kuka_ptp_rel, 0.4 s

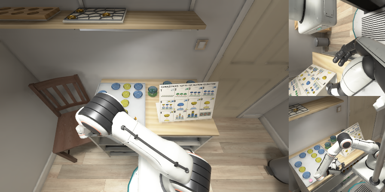R joints -65 53 98 -65 114 -104, 335 212 130, 53 -85 4, -60 -41 -68, 65, tips 21 23 177, 33 109 178, 9 110 178, -14 57 94, -30 55 85. Torso joints 586. Base. Head 0 50. Camera 17 159 828, 64 0 -77, 0 -100 0

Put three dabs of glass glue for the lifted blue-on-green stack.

PTP_REL {A1 -3.73, A2 -1.03, A3 5.44, A4 -2.63, A5 -4.32, A6 -7.59}
